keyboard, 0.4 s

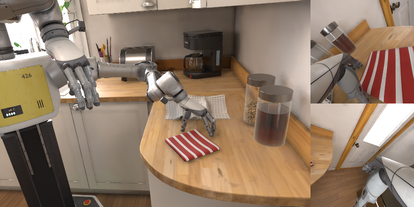R -198 185 530, 0 100 0, 62 0 -78, 104, tips 9 -10 133, 25 112 135, 7 113 135, -11 113 131. L 137 472 809, 3 100 -1, -93 4 37, 104, tips 9 10 133, 25 -112 135, 6 -113 135, -11 -113 131. Camera 492, -3 38 92, 100 7 0

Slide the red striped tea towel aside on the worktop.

L> a8 f1 s21 e3
